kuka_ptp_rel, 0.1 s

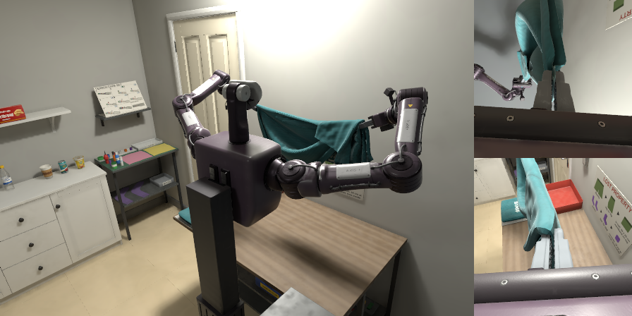R joints 118 69 -86 87 -70 56 61, 519 -236 710, 19 86 -47, 98 -22 0, 3. L joints 150 61 -136 69 -74 80 37, 517 344 711, 20 -86 -47, 98 22 0, 3. Torso joints 945. Base. Camera -657 -740 1100, 63 67 -39, 71 -70 -7

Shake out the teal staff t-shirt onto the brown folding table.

R: PTP_REL {A1 -0.02, A2 -0.12, A3 -0.06, A4 -0.16, A5 0.00, A6 0.01, A7 -0.08}
R: GRIP(0.0)
L: PTP_REL {A1 -0.16, A2 -0.11, A3 0.01, A4 -0.14, A5 0.11, A6 0.07, A7 0.03}
L: GRIP(5.3)
SET_base({forward -3.7, left 0.0, turn_left 0.00})
